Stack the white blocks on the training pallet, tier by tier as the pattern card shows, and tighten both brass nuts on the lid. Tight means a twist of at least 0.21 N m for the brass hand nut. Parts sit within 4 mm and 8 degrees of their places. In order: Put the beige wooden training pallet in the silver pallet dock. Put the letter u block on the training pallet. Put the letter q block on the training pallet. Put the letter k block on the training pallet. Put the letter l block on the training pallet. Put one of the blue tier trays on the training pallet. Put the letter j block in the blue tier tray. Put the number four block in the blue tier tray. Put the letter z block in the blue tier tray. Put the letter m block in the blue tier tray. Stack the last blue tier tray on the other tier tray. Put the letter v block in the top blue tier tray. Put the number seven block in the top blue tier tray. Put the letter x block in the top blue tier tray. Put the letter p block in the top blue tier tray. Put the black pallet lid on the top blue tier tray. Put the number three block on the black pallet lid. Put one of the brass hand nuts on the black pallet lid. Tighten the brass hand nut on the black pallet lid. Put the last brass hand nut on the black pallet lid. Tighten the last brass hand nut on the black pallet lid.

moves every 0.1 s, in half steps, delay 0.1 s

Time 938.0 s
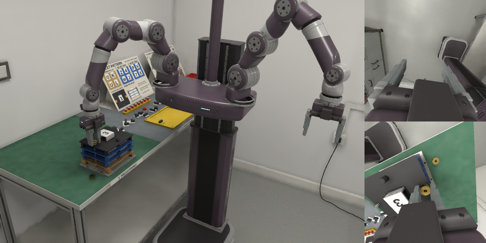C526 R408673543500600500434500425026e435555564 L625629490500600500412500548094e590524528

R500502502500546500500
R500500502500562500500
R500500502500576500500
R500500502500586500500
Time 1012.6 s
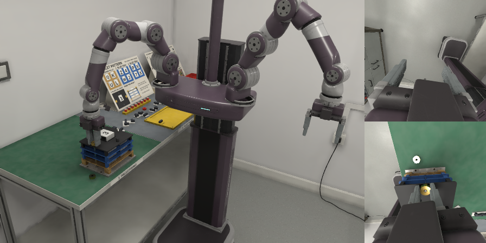C526 R408674543500600500407500538026e434555563 L625629490500600500412500548094e590524528

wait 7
R500498502500506500500
R500498502500518500500
R500498502500526500500
R500498502500530500500
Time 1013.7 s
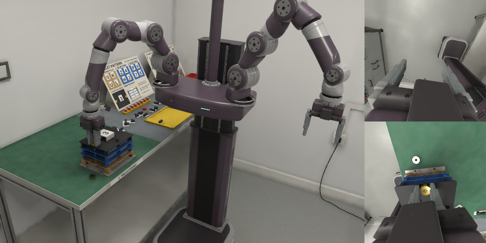C526 R408674543500600500410500543026e433555563 L625629490500600500412500548094e590524528

R500498502500532500500
R500498502500532500500
R500498502500530500500
R500498502500530500500
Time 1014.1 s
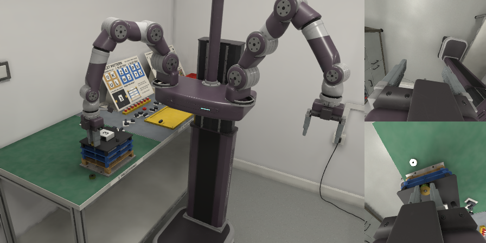C526 R408674543500600500422500563026e433555563 L625629490500600500412500548094e590524528

R500498502500532500500
R500498502500532500500
R500498502500530500500
R500498502500530500500
